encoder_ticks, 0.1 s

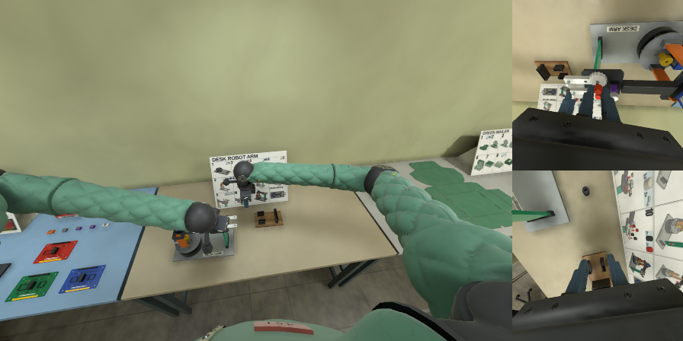R joints 61 33 -85 109 -117 87 -12, 654 -33 147, 0 0 -100, 100 -4 0, 35. L joints 80 44 -113 140 36 -76 90, 511 86 220, 40 -12 -91, 30 95 0, 14. Torso joints 930. Base. Camera 147 -10 843, 72 -10 -69, -14 -99 0
2736,2424,1085,3287,712,3043,1906,35,2953,2544,765,3640,2452,1179,3069,14,930,0,0,2048

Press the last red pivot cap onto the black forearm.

2736,2424,1085,3287,712,3043,1906,35,2947,2546,764,3637,2439,1186,3071,0,930,0,0,2048
